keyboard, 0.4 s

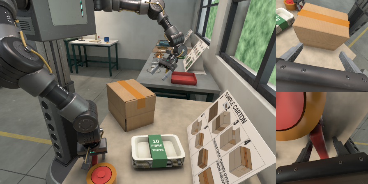R -179 575 491, -7 95 30, -97 0 -22, 61. L 132 349 932, -67 64 -38, -49 0 87, 109. Base. Camera 589, 1 45 89, 100 -2 0

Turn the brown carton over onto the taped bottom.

R> a1 r21 L> a32 f49 s27 k1 q1
